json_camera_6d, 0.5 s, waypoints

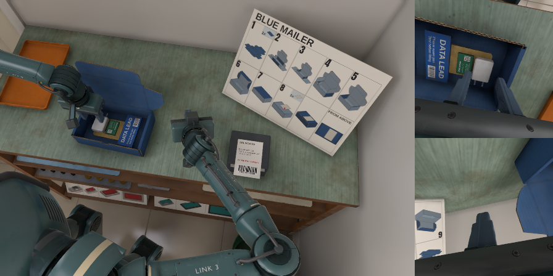R -56 -69 961, -17 -48 86, -98 9 -15, 0. L -352 -65 1009, 0 38 93, -98 -20 8, 43. Base. Camera 984, 1 -40 -92
{"right": {"position": [-0.056, -0.069, 0.961], "rotation": [0.012, 0.872, 0.489, -0.985, 0.095, -0.145], "gripper": 0.000}, "left": {"position": [-0.352, -0.065, 1.009], "rotation": [-0.216, 0.905, -0.366, -0.976, -0.200, 0.083], "gripper": 0.043}, "base": [0.000, 0.000, 0.000]}

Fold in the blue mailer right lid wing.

{"right": {"position": [-0.062, -0.090, 0.970], "rotation": [0.153, 0.773, 0.616, -0.883, 0.387, -0.267], "gripper": 0.000}, "left": {"position": [-0.374, -0.069, 0.981], "rotation": [-0.215, 0.970, -0.115, -0.975, -0.206, 0.083], "gripper": 0.035}, "base": [0.000, 0.000, 0.000]}
